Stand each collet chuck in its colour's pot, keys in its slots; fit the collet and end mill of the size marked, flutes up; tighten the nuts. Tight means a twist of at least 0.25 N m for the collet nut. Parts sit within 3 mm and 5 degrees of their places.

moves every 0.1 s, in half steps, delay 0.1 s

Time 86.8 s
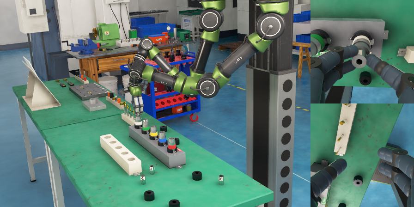C517 R472642801500600500567500574042t500470645i512529647m488529647e547643798 L470658744503600497464504593010t500513645i512486646m488485646e557619709

L503508499
hold
hold
hold
hold
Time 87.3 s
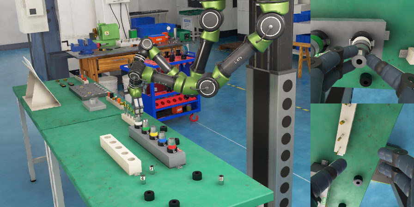C517 R472642801500600500567500574042t500470645i512529647m488529647e547643798 L470660744503600497464504593010t500513645i512486646m488485646e557619709

Lt500495498i500503499m500506497
Lt500498500i500501500m500502500
Lt500501500i500499500m500499500
L504494498t500502500i500498500m500498500
L504476498500498500500t500503500i500497500m500497500
L504458490500496500500t500504500i500495500m500496500
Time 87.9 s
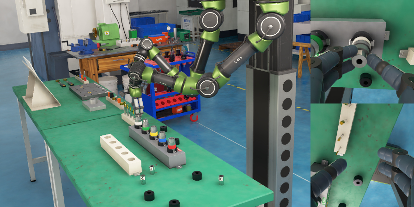C517 R472642801500600500567500574042t500470645i512529647m488529647e547643798 L470659744503600497464504593014t500515645i512485646m488483646e557619709

L506460457500488500500t500508500i500494500m500495500
L508476415499480502500
L512496375499472502500m500498500
L512510352502468501500
L513516340502466501500
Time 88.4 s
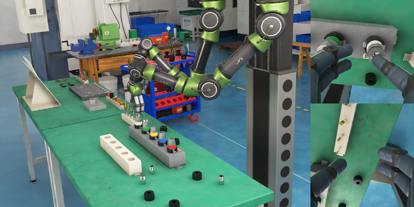C517 R472642801500600500567500574042t500470645i512529647m488529647e547643798 L471654731503600497453504588027t500523645i512479646m488478646e560623702

L515520337502466501500
L515520337499466502500
L515522337499466502500
L513520336499466502500
L513520336499466502500
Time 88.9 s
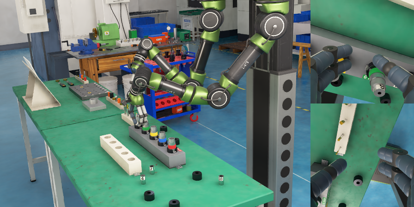C517 R472642801500600500567500574042t500470645i512529647m488529647e547643798 L473659699502600498434503575028t500523645i512478646m488478646e566629688

L513520336501466503500
L515522337501466503500
L513522336501464503500
L513522336499464502500
L514522334499464502500
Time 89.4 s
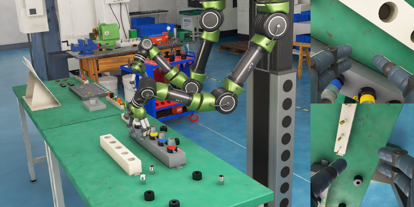C517 R472642801500600500567500574042t500470645i512529647m488529647e547643798 L475663666501600500418501557028t500523645i512478646m488478646e570629677

L514520334499466502500
L515520337499466502500
L514520341499466502500
L513522355499468502500
L513524374499472502500
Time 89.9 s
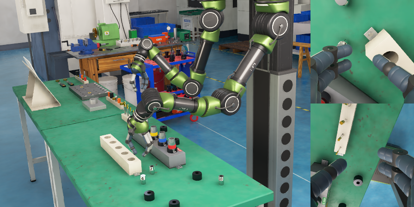C517 R472642801500600500567500574042t500470645i512529647m488529647e547643798 L477668634501600500407501535028t500523645i512478646m488478646e569626664

L509530411499480502500
L507534448499486502500
L503526476
L504516490
hold
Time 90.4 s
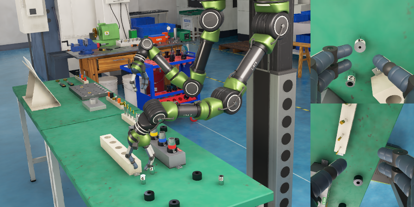C517 R472642801500600500567500574042t500470645i512529647m488529647e547643798 L478674619500600500403500524028t500523645i512478646m488478646e569623659

hold
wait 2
L502498501
hold
L501498503
L501498503
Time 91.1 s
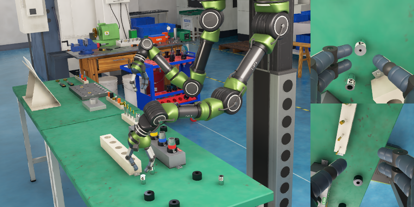C517 R472642801500600500567500574042t500470645i512529647m488529647e547643798 L478674619500600500403500524028t500523645i512478646m488478646e569624660

hold
hold
hold
L504518500t500498500i500501500m500501500
L504538500t500494498i500503499m500504499
L504550500t500498500i500501500m500501500
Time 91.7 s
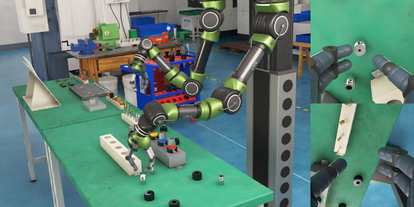C517 R472642801500600500567500574042t500470645i512529647m488529647e547643798 L478677619500600500403500524025t500521645i512479646m488479646e569624660

L503546499t500501500
L503532499i500499501
hold
hold
hold
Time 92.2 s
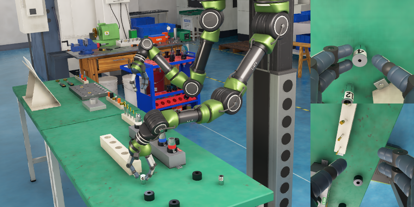C517 R472642801500600500567500574042t500470645i512529647m488529647e547643798 L478683619500600500403500524026t500522645i512479647m488480646e569624660

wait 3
Lt500496500i500505500m500504500
hold
Lt500496500i500505500m500504500
Lt500496500i500505500m500504500
Lt500496500i500505500m500504500
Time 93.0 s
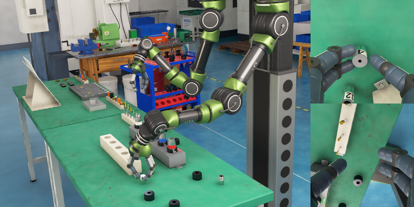C517 R472642801500600500567500574042t500470645i512529647m488529647e547643798 L478683619500600500403500524017t500518645i512484647m488484646e569624660

Lt500496500i500505500m500504500
Lt500501500i500503500m500505500
Lt500499499i500502499m500501499
Lt500495498i500504498m500503498
L502496501t500491497i500506498m500504498
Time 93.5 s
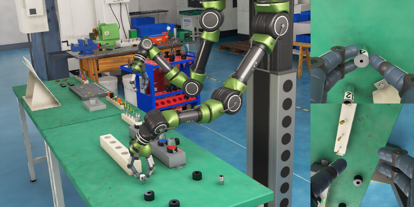C517 R472642801500600500567500574042t500470645i512529647m488529647e547643798 L478683619500600500403500524012t500516645i512487647m488487646e569624660

L504478505t500491497i500506498m500505498
L506456513500502500500
L516442543500506500500i500507497m500506498
L526434575500510500500
L538434609501514498500
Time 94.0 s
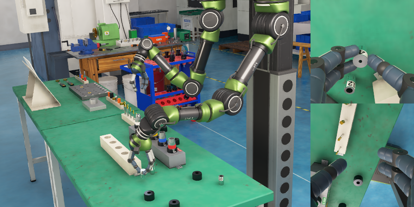C517 R472642801500600500567500574042t500470645i512529647m488529647e547643798 L480676624500600500404500526010t500514645i512488647m488487646e572627663

L545430627501514498500
L549432640501516498500
L552432643500516500500
L552432646503516499500
L551432645503516499500
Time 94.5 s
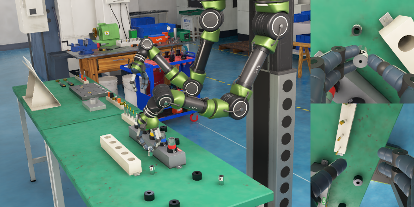C517 R472642801500600500567500574042t500470645i512529647m488529647e546643798 L488662651499600499407500536010t500514645i512488646m488487646e581636675

L552432643501516498500
L549436640501516498500
L547444629501514498500
L540456610501512498500
L528484576
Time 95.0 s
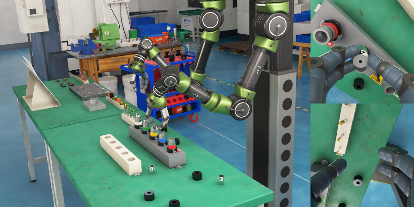C517 R472642801500600500567500574042t500470645i512529647m488529647e546643798 L497650678500600499411500546010t500514645i512488646m488487646e586639685

L517508544503506499500
L510516518
hold
hold
hold
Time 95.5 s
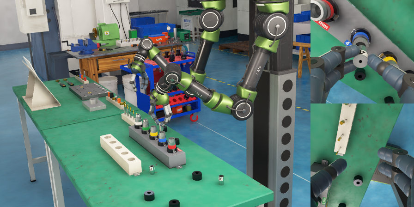C517 R472642801500600500567500574042t500470645i512529647m488529647e546643798 L499652683500600500412500548010t500514645i512488646m488487646e588641686

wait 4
L504500498
hold
hold
hold
L505504496501500503500
L506510494503500507500
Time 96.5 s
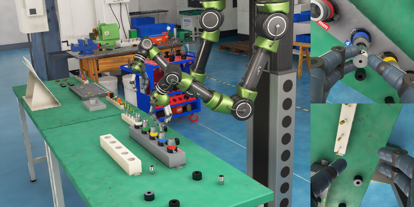C517 R472642801500600500567500574042t500470645i512529647m488529647e546643798 L499652683500600501412500548010t500514645i512488646m488487646e589641686

L508514495505500508500
L508512495506500509500
L505510496
L503508499502500504500
hold
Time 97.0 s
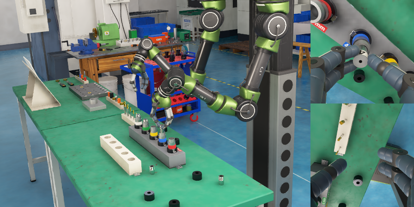C517 R472642801500600500567500574042t500470645i512529647m488529647e546643798 L500655682495600504412494548010t500514645i512488646m488487646e592642686

L502504501
L503502499
L506500499
L507500497
hold
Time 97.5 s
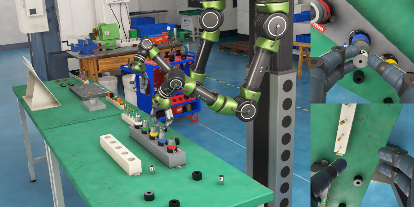C517 R472642801500600500567500574042t500470645i512529647m488529647e546643798 L500656682495600504412494548010t500514645i512488646m488487646e593642686

L504500498
L503502499
hold
hold
hold
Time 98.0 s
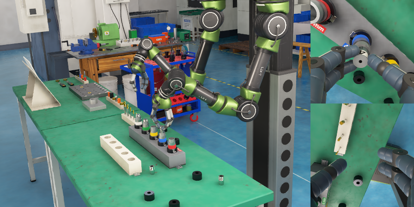C517 R472642801500600500567500574042t500470645i512529647m488529647e546643798 L500656682495600504412494548010t500514645i512488646m488487646e593642686

hold
L500500500493500496500
L497502501486500492500
L496504502484500488500
L497506501486500489500
L499510502490500494500
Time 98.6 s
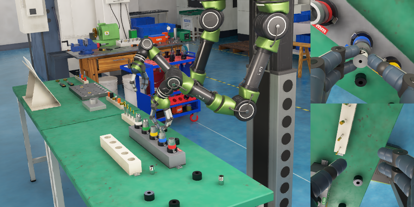C517 R472642801500600500567500574042t500470645i512529647m488529647e546643798 L499657683500600496412502548010t500514645i512488646m488487646e590641687

L502512501493500496500
L503512499
L504510498
hold
hold
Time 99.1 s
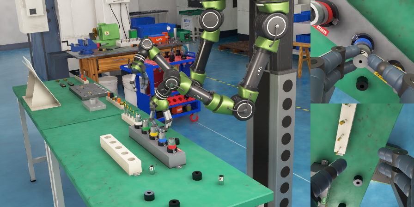C517 R472642801500600500567500574042t500470645i512529647m488529647e546643798 L499659683502600494412505548010t500515645i512488646m488487646e590641688

hold
hold
Lt500497499i500503499m500503499
Lt500499500i500500501m500501500
Lt500501500i500498500m500498500
L501494498t500503500i500497500m500497500
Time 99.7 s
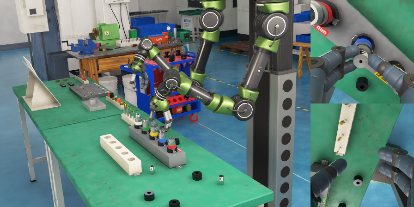C517 R472642801500600500567500574042t500470645i512529647m488529647e546643798 L499659683502600493412505548012t500516645i512487647m488486646e590641688

L503474499502496501500t500504500i500496500m500496500
L507454493502492501500t500506500i500492500m500494500
L531456463502482501500
L556472426502474501500m500496500
L581496393502466501500
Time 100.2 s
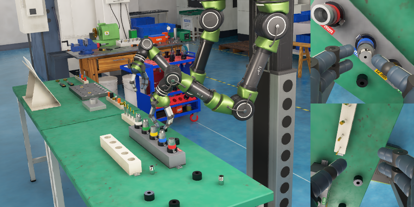C517 R472642801500600500567500574042t500470645i512529647m488529647e546643798 L503653678502600495409504541026t500522645i512479647m488479646e591641686

L596514374503460502500
L602526363501456503500
L604530360501456503500
L604532360501456503500
L607534359502456501500
